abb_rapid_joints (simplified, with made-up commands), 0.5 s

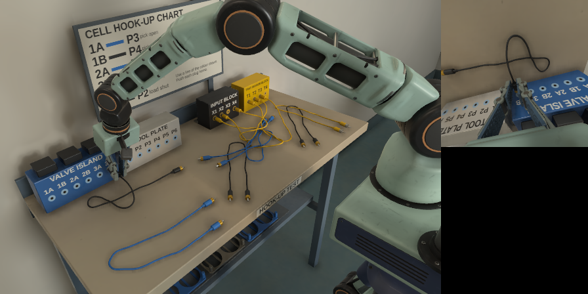R joints -40 57 -15 70 4 38 31, 656 316 57, 33 0 -94, 1 100 0, 13. Torso joints 412. Base. Camera -90 613 620, 61 -56 -55, -69 -72 -4
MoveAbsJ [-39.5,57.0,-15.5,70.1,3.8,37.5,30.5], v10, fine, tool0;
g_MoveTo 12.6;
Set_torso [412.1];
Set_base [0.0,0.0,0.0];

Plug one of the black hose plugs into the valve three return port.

MoveAbsJ [-39.1,58.0,-15.4,68.2,3.9,38.4,30.4], v20, fine, tool0;
g_MoveTo 0.0;
